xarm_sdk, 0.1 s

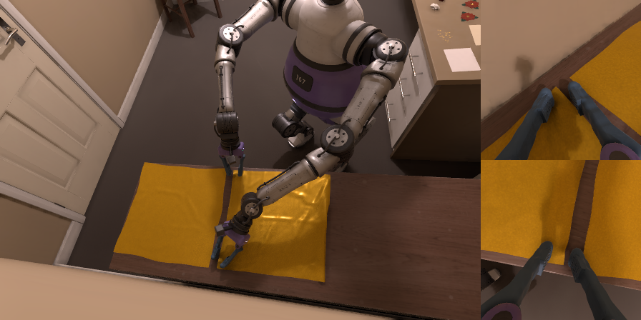R 629 132 819, 30 30 -91, 70 -71 -1, 26. L 852 355 819, 86 20 -47, 22 -97 0, 24. Camera 754 577 1688, -17 -47 -87, -79 60 -17
right.set_servo_cartesian([628.9, 132.3, 818.6, -179.7, -25.1, 44.5])
right.set_gripper_position(219)
left.set_servo_cartesian([852.3, 354.9, 819.0, -179.5, -62.2, 12.6])
left.set_gripper_position(200)

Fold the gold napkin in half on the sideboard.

right.set_servo_cartesian([626.7, 134.4, 816.6, -180.2, -25.1, 44.7])
right.set_gripper_position(109)
left.set_servo_cartesian([852.2, 357.7, 817.0, -179.5, -62.2, 12.6])
left.set_gripper_position(115)
